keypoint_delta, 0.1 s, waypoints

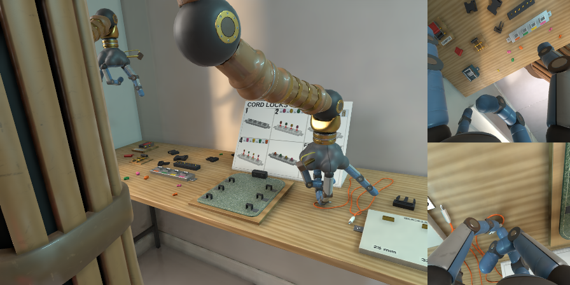R 290 401 722, 1 100 6, 10 -6 99, 0, tips 0 -12 177, -26 0 113, 0 8 177, -146 0 157. L -399 75 1119, 0 100 0, 93 0 -36, 195, tips 0 110 179, 144 0 159, 0 -110 179, 26 0 114. Base. Camera 419, -2 27 96, 100 8 0

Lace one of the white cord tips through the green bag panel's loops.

R497500496499500500497500500t500501498i500500501m501498501r501500500 L500500500500500500500500500t500500500i502500499r500500501 B500500500
